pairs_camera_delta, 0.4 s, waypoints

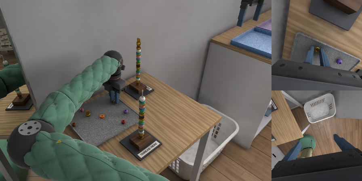R 478 -298 990, -1 80 60, 80 -35 49, 110. L -100 43 1098, -1 80 59, 79 37 -49, 20. Base. Camera 712, 1 -80 -60

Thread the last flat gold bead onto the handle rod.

R: position x=+0 y=+0 z=+0 | L: position x=+5 y=-36 z=-36 rotation rx=+0.0 ry=-1.8 rz=-1.3 grip=-3 | base forward=+0 left=+0 turn_left=+0.0
